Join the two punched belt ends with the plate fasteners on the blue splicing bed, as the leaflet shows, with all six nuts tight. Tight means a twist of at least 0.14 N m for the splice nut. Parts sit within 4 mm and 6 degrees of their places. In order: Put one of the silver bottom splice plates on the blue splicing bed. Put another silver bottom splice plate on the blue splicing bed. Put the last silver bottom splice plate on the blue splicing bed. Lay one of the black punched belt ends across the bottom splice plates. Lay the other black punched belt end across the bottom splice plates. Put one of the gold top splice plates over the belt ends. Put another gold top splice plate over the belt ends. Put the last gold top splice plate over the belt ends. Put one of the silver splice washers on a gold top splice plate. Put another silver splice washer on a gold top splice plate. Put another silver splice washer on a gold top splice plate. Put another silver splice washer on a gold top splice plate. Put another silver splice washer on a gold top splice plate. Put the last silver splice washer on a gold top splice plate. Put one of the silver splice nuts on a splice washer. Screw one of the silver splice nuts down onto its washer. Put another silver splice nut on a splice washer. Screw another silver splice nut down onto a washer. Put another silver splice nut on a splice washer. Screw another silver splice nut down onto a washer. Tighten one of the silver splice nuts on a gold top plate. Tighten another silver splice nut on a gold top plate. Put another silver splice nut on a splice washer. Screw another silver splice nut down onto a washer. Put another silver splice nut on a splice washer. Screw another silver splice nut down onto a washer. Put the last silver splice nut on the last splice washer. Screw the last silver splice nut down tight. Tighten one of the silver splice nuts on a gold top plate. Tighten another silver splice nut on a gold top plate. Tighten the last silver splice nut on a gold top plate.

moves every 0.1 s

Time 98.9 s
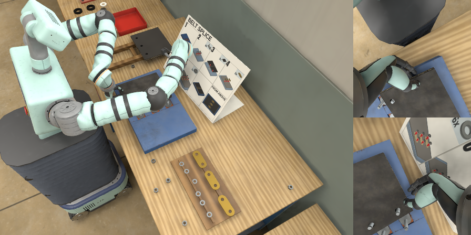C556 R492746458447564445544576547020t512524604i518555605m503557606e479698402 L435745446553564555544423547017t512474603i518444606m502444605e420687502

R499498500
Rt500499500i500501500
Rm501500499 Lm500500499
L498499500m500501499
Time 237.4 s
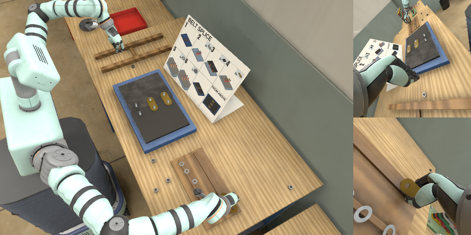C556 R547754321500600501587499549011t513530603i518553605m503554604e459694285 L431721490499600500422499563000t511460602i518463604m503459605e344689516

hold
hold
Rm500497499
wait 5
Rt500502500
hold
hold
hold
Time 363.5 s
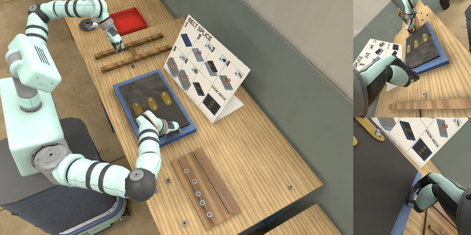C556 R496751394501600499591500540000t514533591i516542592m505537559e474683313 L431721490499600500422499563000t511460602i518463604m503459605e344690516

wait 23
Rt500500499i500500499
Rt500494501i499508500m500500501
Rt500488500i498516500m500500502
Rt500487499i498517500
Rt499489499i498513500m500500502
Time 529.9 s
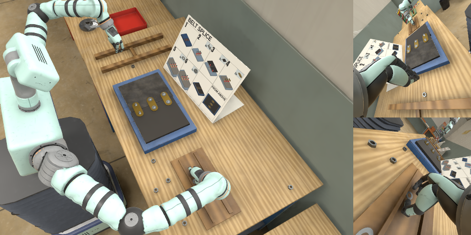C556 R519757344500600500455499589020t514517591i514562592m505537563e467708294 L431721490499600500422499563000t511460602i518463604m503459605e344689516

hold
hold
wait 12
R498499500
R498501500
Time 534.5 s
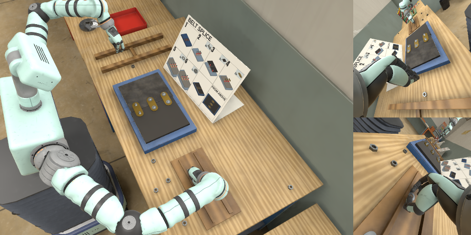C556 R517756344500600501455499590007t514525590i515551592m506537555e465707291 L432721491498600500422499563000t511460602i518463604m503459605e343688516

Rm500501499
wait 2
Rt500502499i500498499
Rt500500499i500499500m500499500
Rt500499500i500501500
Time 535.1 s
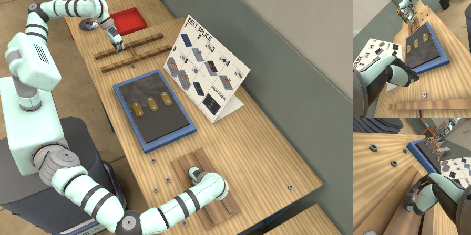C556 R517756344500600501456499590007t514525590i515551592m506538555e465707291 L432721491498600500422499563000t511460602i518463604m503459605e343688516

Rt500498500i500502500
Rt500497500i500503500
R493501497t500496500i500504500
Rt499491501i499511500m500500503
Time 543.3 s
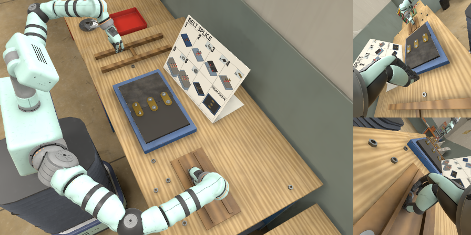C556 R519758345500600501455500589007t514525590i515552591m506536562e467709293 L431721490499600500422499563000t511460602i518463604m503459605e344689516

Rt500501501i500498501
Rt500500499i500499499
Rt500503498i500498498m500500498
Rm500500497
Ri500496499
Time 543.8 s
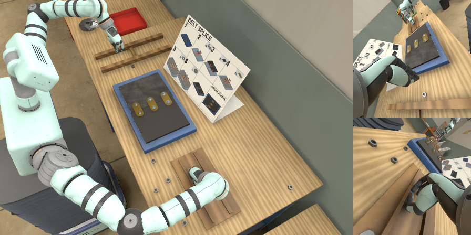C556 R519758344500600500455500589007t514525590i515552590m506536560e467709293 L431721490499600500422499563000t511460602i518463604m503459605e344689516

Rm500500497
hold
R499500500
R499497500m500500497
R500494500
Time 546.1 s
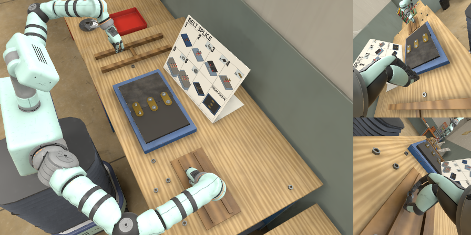C556 R515755343500600500455500589007t514525590i515552591m506536555e464706290 L431721490499600500422499563000t511460602i518463604m503459605e344689516

hold
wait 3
Rt500502499i500498499
Rt500501500i500499500
Rt500499500i500501500
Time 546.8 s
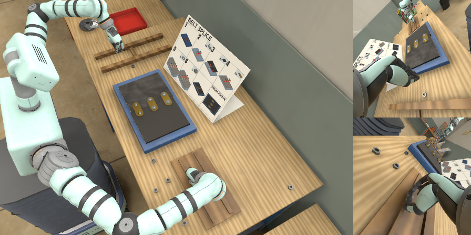C556 R515755343500600500455500589007t514525590i515552592m506536555e464706290 L431721490499600500422499563000t511460602i518463604m503459605e344689516

Rt500498500i500502500
Rt500497500i500503500
Rt499493501i499508500m500500503
Ri499508500m500500505
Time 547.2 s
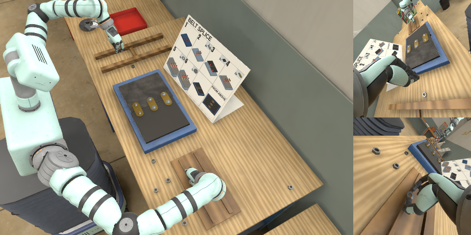C556 R515755343500600500455500589015t514520591i514557592m506536556e464706290 L431721490499600500422499563000t511460602i518463604m503459605e344689516

Rt500496500m500500505
Rm500500504
Rm500500503
hold
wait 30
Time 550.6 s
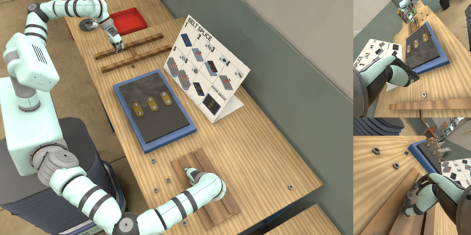C556 R515755343500600500455500589019t514517590i514561592m506536562e464706290 L431721490499600500422499563000t511460602i518463604m503459605e344689516

R499494499
R500490497
R501491491
R503494485
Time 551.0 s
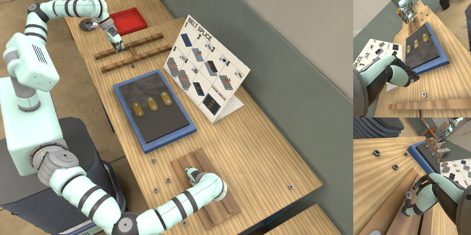C556 R516753341500600501455500589019t514517590i514561592m506536562e464705289 L431721490499600500422499563000t511460602i518463604m503459605e344689516

R505497479e501496501
R506498476
R507498475
R507499475499500500500e503508503
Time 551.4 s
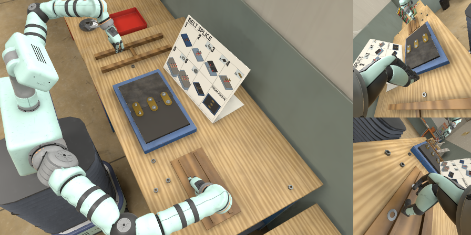C556 R519752331500600501455499589019t514517590i514561592m506536562e464704289 L431721490499600500422499563000t511460602i518463604m503459605e344688516

R507499477e504512504
R507500478e504512506
R505503484e504510506
R501508491e503510505
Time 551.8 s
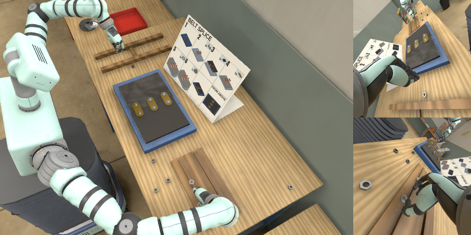C556 R523753322500600500455500589019t514517590i514561592m506536562e464708290 L431721490499600500422499563000t511460602i518463604m503459605e344689516

R499509496e502511504
R499507499e502509503
hold
hold
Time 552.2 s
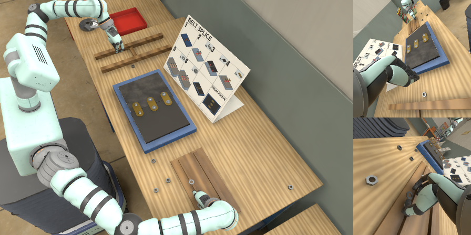C556 R523757321500600500455500589019t514517590i514561592m506536562e465712290 L431721490498600500422499563000t511460602i518463604m503459605e344689516

hold
hold
hold
hold
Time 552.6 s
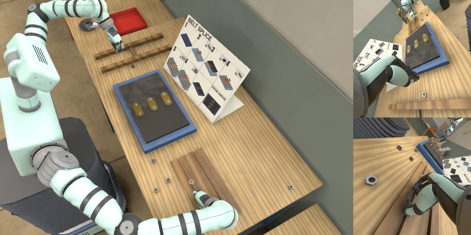C556 R523757321500600500455500589019t514517590i514561592m506536562e464711290 L431721490499600500422499563000t511460602i518463604m503459605e344689516

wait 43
R499499501
R499501501
R499502500
R499502500
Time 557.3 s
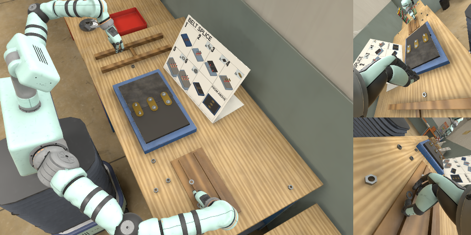C556 R523758321500600500455500589019t514517590i514561592m506536562e465712291 L431721490499600500422499563000t511460602i518463604m503459605e344689516

R499502500
R499502500
hold
Rt500499500
Ri499501501
Rt499500500
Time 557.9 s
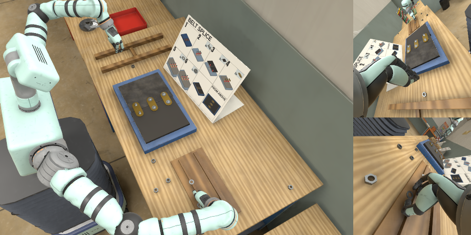C556 R523758321500600500455500589019t514517590i514561590m506536562e465712291 L431721490499600500422499563000t511460602i518463604m503459605e344689516

Rt500505500i500496501
hold
hold
Ri500496501
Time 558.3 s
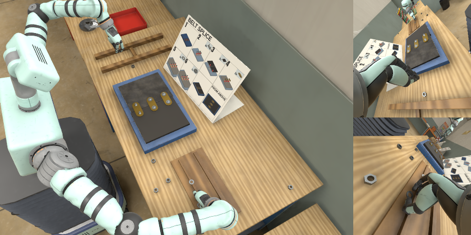C556 R523758322500600500455500589013t514521590i514557591m506536562e465712291 L431721490499600500422499563000t511460602i518463604m503459605e344689516

Rt500502500i500496501
Ri500496501
Rt500503500i500496501
Rt500503500i500496501
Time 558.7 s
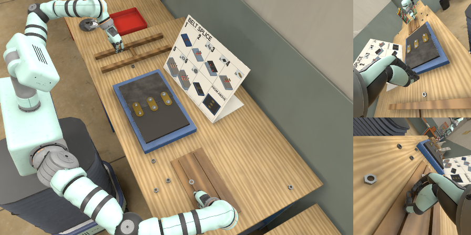C556 R523758322500600500455500589009t514523590i515553591m506536562e465712291 L431721490499600500422499563000t511460602i518463604m503459605e344689516

Rt500504500i500496501
Ri500496501
Rt500499500i500499500
R499502498t500502499i500498499m500500498
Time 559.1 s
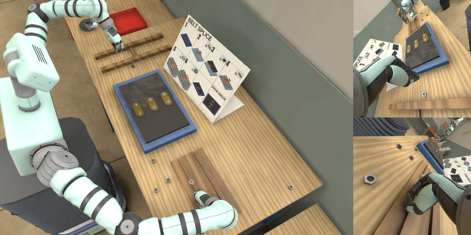C556 R523758322500600500455500589007t514524590i515551591m506536562e465712291 L431721491499600500422499563000t511460602i518463604m503459605e344689516

Rt500503498i500497498m500500497
hold
Rm500500497
Rm500500497
hold
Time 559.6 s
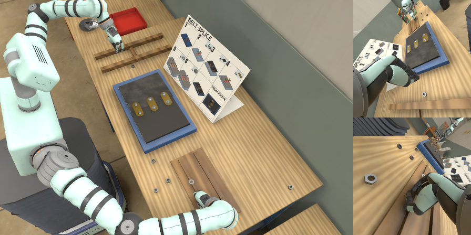C556 R523758321500600500455500589007t514525590i515552591m506536558e465712291 L431721490499600500422499563000t511460602i518463604m503459605e344689516

R499500499m500500497
R498497499
R498494499
R498491499
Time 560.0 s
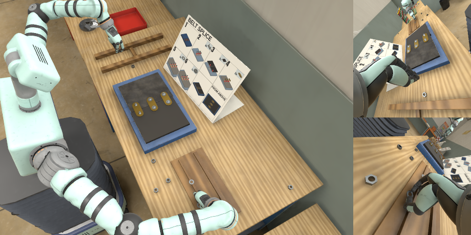C556 R523757321500600500455500589007t514525590i515552591m506536555e465712290 L431721490499600500422499563000t511460602i518463604m503459605e344689516

R499490500i501496499m500501499
R500492501
R503495502
R505497503
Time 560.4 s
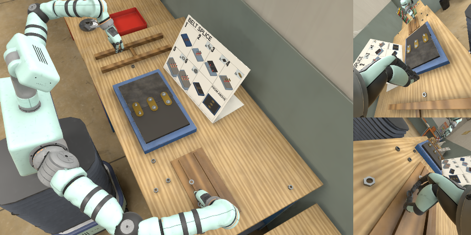C556 R523755321500600500455500589007t514525590i515552591m506537554e465711291 L431721490499600500422499563000t511460602i518463604m503459605e344689516

R506499504
R505500503
R502500501
R500500500
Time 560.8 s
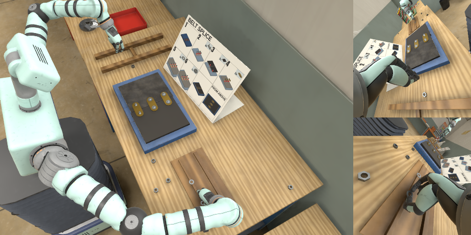C556 R526755323500600500455500589007t514525590i515552592m506537554e468711295 L431721490499600500422499563000t511460602i518463604m503459605e344689516

R499499500
hold
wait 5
R498499500
R498500500
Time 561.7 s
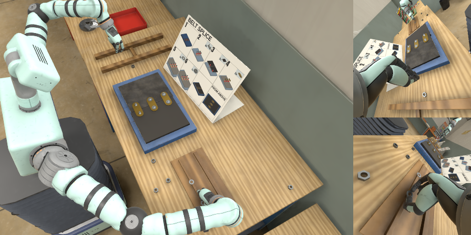C556 R526755323500600500455500589007t514525590i515552592m506537554e468711295 L431721490499600500422499563000t511460602i518463604m503459605e344689516

hold
R499499501
hold
hold
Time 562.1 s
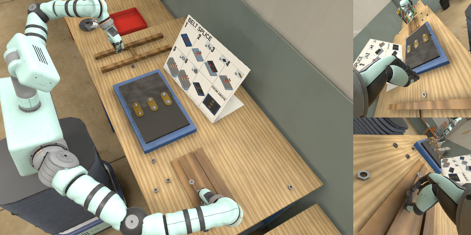C556 R526756323500600500455500589007t514525590i515552592m506537554e468712295 L431721490499600500422499563000t511460602i518463604m503459605e344689516

hold
Rt500502499
Rt500501500i500499500
Rt500499500i500501500
hold
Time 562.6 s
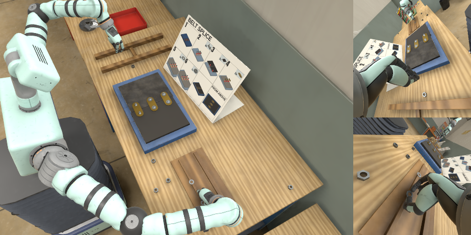C556 R526756323500600500455500589008t514525590i515552591m506537554e468712295 L431721490499600500422499563000t511460602i518463604m503459605e344689516

Rt500498500i500503500
Rt500497500i500503500
Rt499494501i499507500m500500501
Rt499494500i498510500m500499504
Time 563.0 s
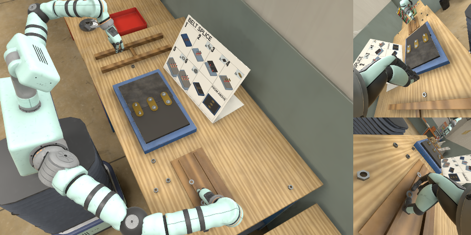C556 R526756323500600500455500589015t514520591i515557591m506537555e468712295 L431721490499600500422499563000t511460602i518463604m503459605e344689516

Ri498510500m500500505
Rt500498500i498508500m500500505
Rm500500504
Rm499500503
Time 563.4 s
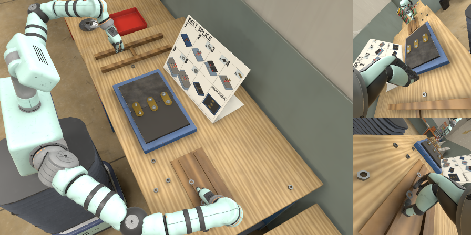C556 R526756323500600500455500589022t514517591i513566591m506537561e468712295 L431721490499600500422499563000t511460602i518463604m503459605e344689516

Ri499501500
Ri499499500m500500501
hold
Ri500498501
Ri500497501
hold
Ri500497500
hold
Ri500498500
hold
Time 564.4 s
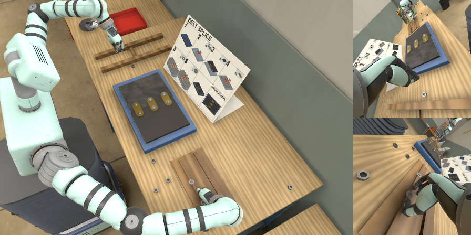C556 R526756323500600500455500589019t514517591i514561591m505537562e468712295 L431721490499600500422499563000t511460602i518463604m503459605e344689516

hold
hold
hold
hold
hold
hold
Ri499500500
hold
hold
Ri499501500
hold
hold
hold
hold
hold
Ri499501501
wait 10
R498496500500504500500
R498492501500508500500
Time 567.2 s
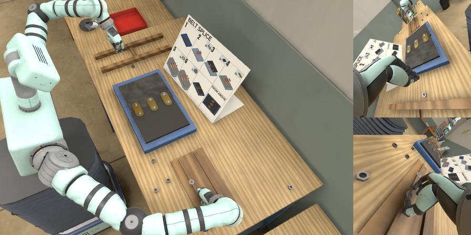C556 R526755323500600500457500590020t514517591i513562592m505537562e467711294 L431721490499600500422499563000t511460602i518463604m503459605e344689516

R497491503500511499500
R496492505501514499500i500499499
R495495506501517500500
R495497508502518500500
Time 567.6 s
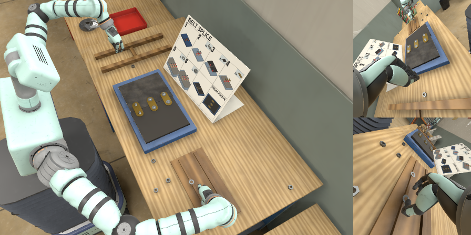C556 R525753325500600500477500597020t514517591i514562592m505537562e462709288 L431721490499600500422499563000t511460602i518463604m503459605e344689516

R495498509502517499500
R494498509501517499500
R494498508502518500500
R494497508502518500500
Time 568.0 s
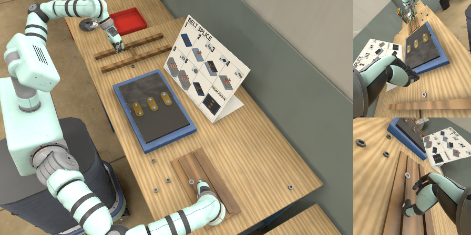C556 R523753329501600502504498600020t514517591i514562591m505537562e456706281 L431721490499600500422499563000t511460602i518463604m503459605e344689516

R494498509501518499500
R494498509502518499500
R494498509502517500500
R495499508501517500500
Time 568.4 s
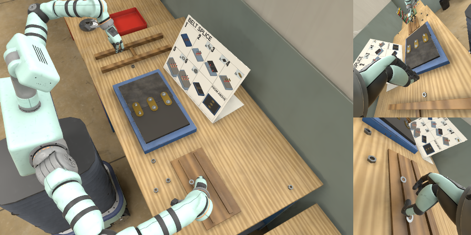C556 R521752333502600503531497595020t514517591i514562591m505537562e451699276 L431721490499600500422499563000t511460602i518463604m503459605e344689516

R495499508501518499500
R495498509501518499500
R495498509501518500500
R495498509502517500500
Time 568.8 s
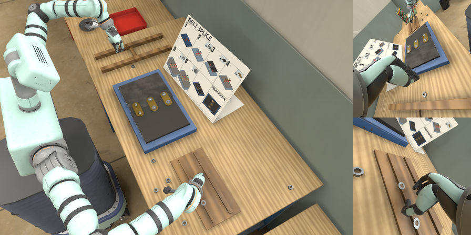C556 R520752337504600503556496582020t514517591i514562591m505537562e448692275 L431721490499600500422499563000t511460602i518463604m503459605e344689516

R494498509502517499500
R494498509501518499500
R493498508501518500500
R494499508501517500500
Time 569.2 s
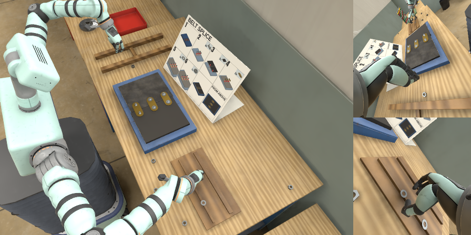C556 R518753341505600503574494567020t514517591i514562591m505537562e447689275 L431721490499600500422499563000t511460602i518463604m503459605e344689516

R496502506501515499500
R497505503501513499500
R498505501500510500500
R499504500500507500500
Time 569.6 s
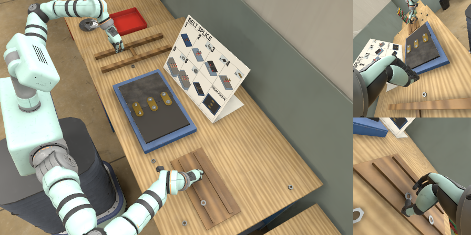C556 R516755343506600503587493548020t514517591i514562591m505537562e448691276 L431721490499600500422499563000t511460602i518463604m503459605e344689516

R499502499500504500500
hold
hold
R499498500
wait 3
